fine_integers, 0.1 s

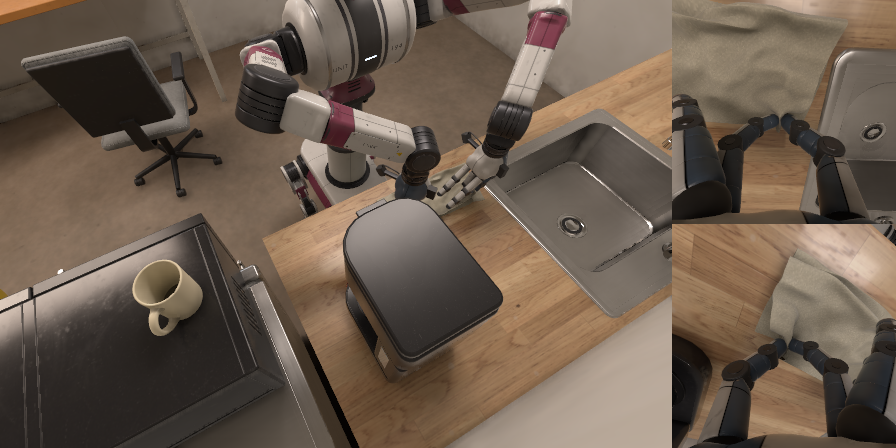R 525 -83 960, 1 -1 -100, -53 85 -1, 0, tips 0 -5 145, 23 99 132, 0 12 146, -23 99 133. L 551 122 961, 0 -1 -100, 4 100 -1, 1, tips 0 5 145, 23 -98 133, 0 -13 147, -23 -103 129. Camera 886 -437 1723, -47 20 -86, 46 88 -5
52481,-8332,95979,-8636,30130,-121,0,0,-549,14488,2303,9884,13229,0,1159,14641,-2303,9855,13267,55090,12180,96096,564,31395,-149,71,0,524,14526,2303,-9767,13346,0,-1317,14658,-2303,-10270,12914

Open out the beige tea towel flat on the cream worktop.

51693,-8328,96990,-8646,30177,-121,0,0,1050,13618,2303,9286,13728,0,-1285,13371,-2303,9272,13750,54189,12186,97296,579,31445,-135,0,0,-515,13924,2303,-9867,13296,0,542,13857,-2303,-9820,13264
